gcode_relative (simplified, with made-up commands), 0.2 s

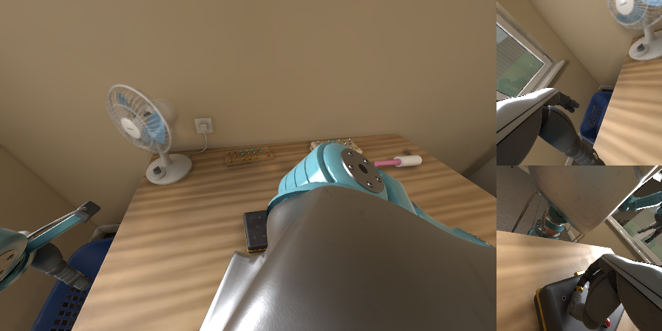R 68 -380 46, 3 5 -100, 45 89 6, 3, tips 18 34 106, 18 58 108, 7 45 63. L 471 -43 225, 0 0 -100, -100 0 0, 96, tips 15 12 123, 21 -106 124, 4 -106 125. Base. Head -68 42. Camera 123 -77 562, 28 -69 -67, -93 -38 0

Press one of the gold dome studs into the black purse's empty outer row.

T1 G91 G1 X-0.8 Y-0.4 Z3.3 A0.0 B0.0 C0.0 S0.0
